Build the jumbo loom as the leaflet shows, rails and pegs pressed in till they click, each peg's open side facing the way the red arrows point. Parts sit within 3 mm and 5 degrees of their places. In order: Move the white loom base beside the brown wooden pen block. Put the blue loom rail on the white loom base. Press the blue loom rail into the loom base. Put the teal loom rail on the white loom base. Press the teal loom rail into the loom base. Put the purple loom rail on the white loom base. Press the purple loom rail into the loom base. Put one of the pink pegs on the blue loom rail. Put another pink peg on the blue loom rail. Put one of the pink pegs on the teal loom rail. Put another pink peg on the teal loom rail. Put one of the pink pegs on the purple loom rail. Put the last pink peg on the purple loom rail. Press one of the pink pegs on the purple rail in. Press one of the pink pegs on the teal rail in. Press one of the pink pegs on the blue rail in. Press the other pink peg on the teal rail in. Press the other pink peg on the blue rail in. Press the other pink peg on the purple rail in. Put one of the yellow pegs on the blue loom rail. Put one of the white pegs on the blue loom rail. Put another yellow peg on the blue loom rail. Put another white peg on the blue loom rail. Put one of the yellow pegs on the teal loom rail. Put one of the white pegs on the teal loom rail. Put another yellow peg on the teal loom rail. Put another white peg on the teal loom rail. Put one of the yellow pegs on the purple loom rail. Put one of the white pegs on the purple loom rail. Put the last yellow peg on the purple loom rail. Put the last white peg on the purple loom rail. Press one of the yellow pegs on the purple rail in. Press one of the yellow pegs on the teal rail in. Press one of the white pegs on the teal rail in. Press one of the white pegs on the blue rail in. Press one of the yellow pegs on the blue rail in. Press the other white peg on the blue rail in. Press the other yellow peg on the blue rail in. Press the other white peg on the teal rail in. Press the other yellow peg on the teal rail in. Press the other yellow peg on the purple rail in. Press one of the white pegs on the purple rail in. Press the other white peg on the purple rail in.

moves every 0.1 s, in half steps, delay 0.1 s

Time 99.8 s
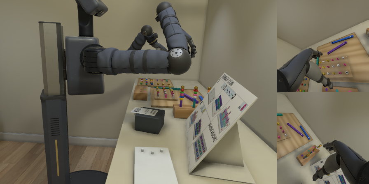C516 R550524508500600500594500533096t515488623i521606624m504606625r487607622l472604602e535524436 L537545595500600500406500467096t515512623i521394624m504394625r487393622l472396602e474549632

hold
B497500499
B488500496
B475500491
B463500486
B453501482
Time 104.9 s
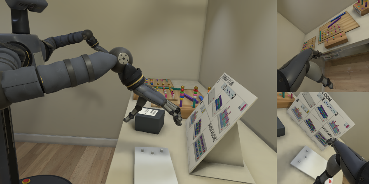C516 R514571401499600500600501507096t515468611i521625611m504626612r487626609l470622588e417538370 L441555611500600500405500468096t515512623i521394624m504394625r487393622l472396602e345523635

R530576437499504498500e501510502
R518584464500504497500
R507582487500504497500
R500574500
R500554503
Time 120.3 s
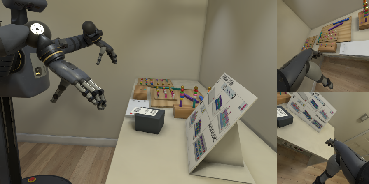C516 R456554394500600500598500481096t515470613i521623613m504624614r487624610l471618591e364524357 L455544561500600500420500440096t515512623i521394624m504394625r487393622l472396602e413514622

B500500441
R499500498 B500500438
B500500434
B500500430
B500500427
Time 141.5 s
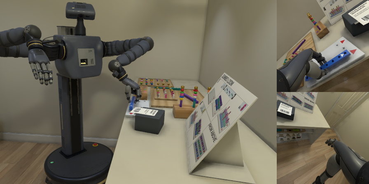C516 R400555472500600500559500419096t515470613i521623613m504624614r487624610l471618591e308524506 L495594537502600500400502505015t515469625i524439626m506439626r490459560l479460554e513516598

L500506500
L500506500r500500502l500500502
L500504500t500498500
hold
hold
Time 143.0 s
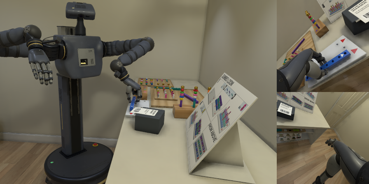C516 R400554472500600500559500419096t515470613i521623613m504624614r487624610l471618591e308524506 L495595538499600503400498504016t515470625i524439626m506439626r490459564l479460559e514516599

L500504500
L500502500
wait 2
Lt500499500
Lt500499500i500501500m500501500
Lt500501500i500499500m500499500
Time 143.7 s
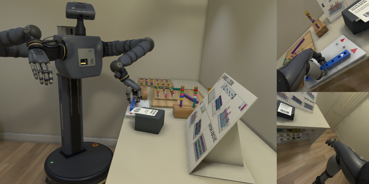C516 R400554472500600500559500419096t515470613i521623613m504624614r487624610l471618591e308524506 L496596538499600503400498504016t515470624i524439626m506439626r490459564l479460559e514517598

Lt500502500i500497500m500497500
Lt500503500i500496500m500496500
Lt500502500i500496500m500496500
Lt500499500r500500501
Lt500499500l500501501
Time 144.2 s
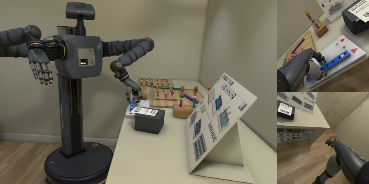C516 R400554472500600500559500419096t515470613i521623613m504624614r487624610l471618591e308524506 L496596538499600503400499504023t515473625i524435626m506435626r490459564l479460559e514517598

L500502500
L498506501496500498500r500501501
L500510503493500498500t500495500i500506500m500506500
L500508503494500499500t501491498i499505499m500505498
Lt502477492i498511496m500512495r500500498l501499498
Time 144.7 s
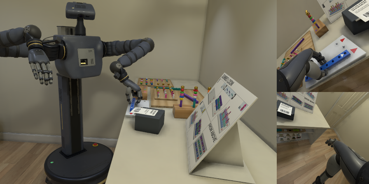C516 R400555472500600500559500419096t515470613i521623613m504624614r487624610l471618591e308524506 L495597538500600500400500504018t515470625i524437626m506437626r491460566l478461560e514518599

Lt504467485i497515494m500514492r500500497
Lt503471488i498513495m499513494l501499497
L503504500t504467484i498516494m499515493r500500497
L503508500t504468485i498515494r500500497l500500498
L503512500t504470486i498514495m499513494r500500497l500500498
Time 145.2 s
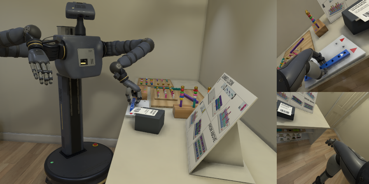C516 R400554472500600500559500419096t515470613i521623613m504624614r487624610l471618591e308524506 L495597538500600499400500505012t515467624i524440624m506440624r491460562l479460556e514518599

L503514500t503473488i498512495m499512494r500500497l500500498e496500495
L503514500t503476490i498511496m499510495l500499498
Lt503477491i498510497m500509496r499499497l500499498
Ll500499498
Lt503475490m499510496l500499498
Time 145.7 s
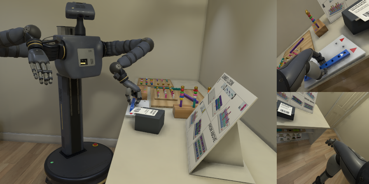C516 R400554472500600500559500419096t515470613i521623613m504624614r487624610l471618591e308525506 L495598538500600499400500504012t515467623i523440624m506440624r490460558l479459553e514518598

Lr500499499
Li499511496
L504510502t502484495i499507498m500507498
L504502502t501496499i500502499m500502499
L503492500t500501500i500499500m500499500r500501500
L503476500t500502500i500497500m500497500
L501462502
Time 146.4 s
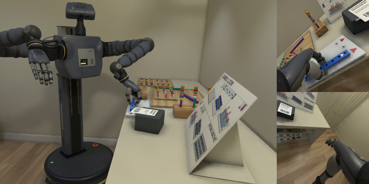C516 R400555471500600500559500419096t515470613i521623613m504624614r487624610l471618591e308525506 L495597538499600500400499504016t515470624i523439625m506438624r490459557l478458551e514517599

L501456502m500499500
R498500501 L502464499t500502500i500499500m500499500r500501502l500502504
L503480498i500498501m501498501r500499505l500501503
L502494499r500500505l500502506
hold
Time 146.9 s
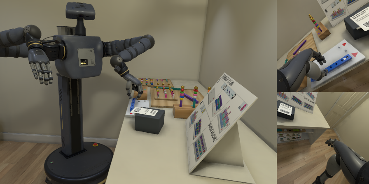C516 R400555472500600500559500419096t515470613i521623613m504624614r487624610l471618591e308525506 L496588538500600500400500504021t515471624i523435625m506435625r490460560l478460554e514513601

Lr500500502l501501504
Lt500501501m500499500r500500502
Lr500500502e507522502
Lr500500502e512542506
Lr500500502e513550507
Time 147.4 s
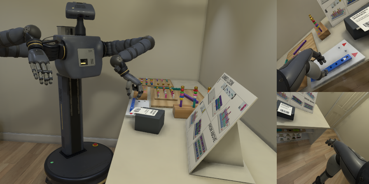C516 R400555472500600500559500419096t515470613i521623613m504624614r487624610l471618591e308524506 L496588537500600500400500504023t515472625i523435626m507434625r490460564l479461559e515514601

Le509538506
hold
R500500500
hold
hold
